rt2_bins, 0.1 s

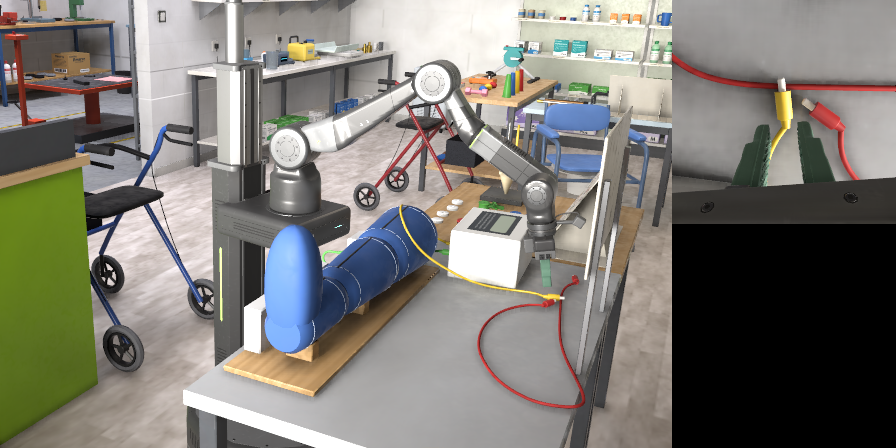R 764 106 52, 17 8 -98, 42 -91 0, 22. Base. Camera 1315 -1582 737, -55 78 -31, 81 58 3

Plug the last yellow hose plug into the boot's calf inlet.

0 129 128 122 128 128 128 179 128 128 128
